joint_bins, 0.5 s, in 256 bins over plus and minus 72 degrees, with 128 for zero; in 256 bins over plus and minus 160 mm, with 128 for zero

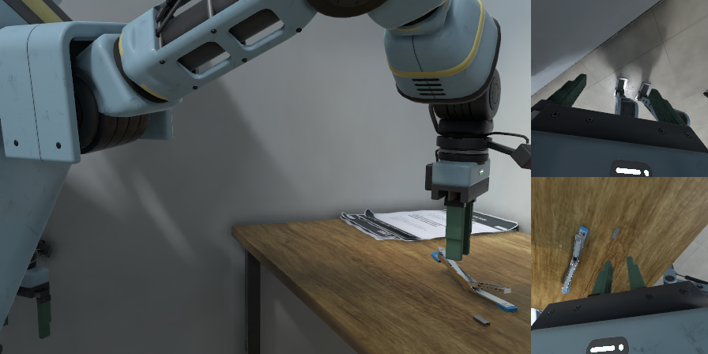R joints 38 119 -34 97 -61 62 86, 361 -626 848, 0 0 -100, -99 12 0, 26. L joints 35 32 -38 127 27 -105 50, 317 190 595, 0 0 -100, 0 -100 0, 110. Torso joints 305. Camera -429 -737 1055, 88 45 -14, 46 -89 0

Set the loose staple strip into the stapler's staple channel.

113 125 126 117 135 117 182 59 128 128 128 128 128 128 128 255 128
